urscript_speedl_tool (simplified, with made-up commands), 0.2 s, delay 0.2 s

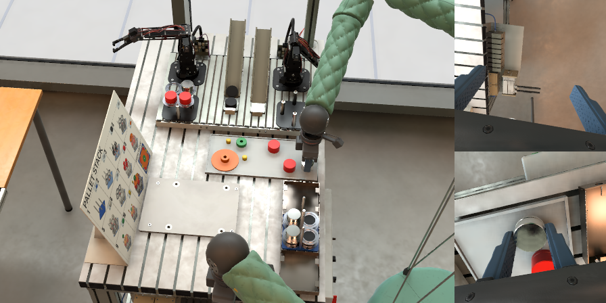R 253 1600 1244, 0 100 0, -10 0 -100, 39. L -2 1324 636, 0 100 0, -20 0 -98, 110. Base. Camera 1601, 0 78 63, 100 0 0

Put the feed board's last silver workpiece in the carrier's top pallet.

right: speedl(in_tool([0.005, 0.030, -0.106, 0.00, 0.00, 0.00]), a=5)
right: rq_move(187)
left: speedl(in_tool([0.000, 0.000, 0.000, 0.00, 0.00, 0.00]), a=5)
left: rq_move(0)
set_base([0.000, 0.000, 0.00])
